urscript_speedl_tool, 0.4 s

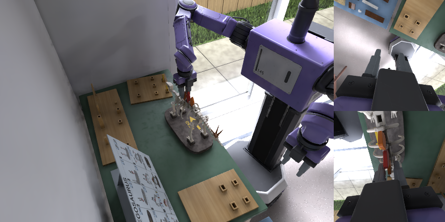R 50 811 850, 0 100 0, -88 0 -48, 23. L 350 672 381, 0 100 0, -59 0 80, 40. Base. Camera 1822, -3 74 68, 100 4 0

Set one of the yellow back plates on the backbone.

speedl(in_tool([-0.020, 0.001, -0.064, 0.00, 0.00, 0.00]), a=5) # right
rq_move(183) # right
speedl(in_tool([0.000, 0.000, 0.000, 0.00, 0.00, 0.00]), a=5) # left
rq_move(145) # left
set_base([0.000, 0.000, 0.000])
